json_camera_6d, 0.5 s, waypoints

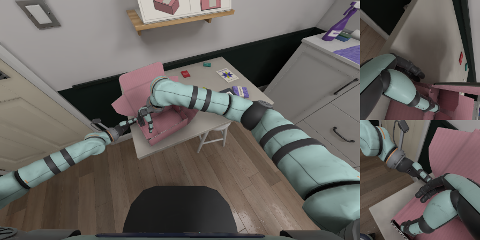R -142 28 499, -9 86 50, -73 -40 56, 48, tips 13 6 105, 18 66 105, 4 67 105. L -214 -7 597, 87 -48 9, 15 9 -98, 46, tips 11 -7 107, 17 -65 106, 5 -66 106. Base. Head 0 47. Camera 1314, 0 -55 -84
{"right": {"position": [-0.142, 0.028, 0.499], "rotation": [-0.679, 0.314, -0.663, -0.728, -0.400, 0.556], "gripper": 0.048, "thumb": [0.013, 0.006, 0.105], "index": [0.018, 0.066, 0.105], "middle": [0.004, 0.067, 0.105]}, "left": {"position": [-0.214, -0.007, 0.597], "rotation": [-0.465, -0.873, -0.147, 0.151, 0.085, -0.985], "gripper": 0.046, "thumb": [0.011, -0.007, 0.107], "index": [0.017, -0.065, 0.106], "middle": [0.005, -0.066, 0.106]}, "base": [0.000, 0.000, 0.000], "head": [0.002, 0.821]}

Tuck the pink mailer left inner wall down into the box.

{"right": {"position": [-0.148, 0.026, 0.500], "rotation": [-0.431, 0.529, -0.731, -0.900, -0.313, 0.303], "gripper": 0.030, "thumb": [0.013, 0.018, 0.104], "index": [0.018, 0.062, 0.106], "middle": [0.004, 0.064, 0.105]}, "left": {"position": [-0.214, -0.006, 0.599], "rotation": [-0.464, -0.874, -0.147, 0.154, 0.083, -0.985], "gripper": 0.032, "thumb": [0.009, -0.019, 0.107], "index": [0.017, -0.066, 0.106], "middle": [0.004, -0.064, 0.105]}, "base": [0.000, 0.000, 0.000], "head": [0.005, 0.821]}
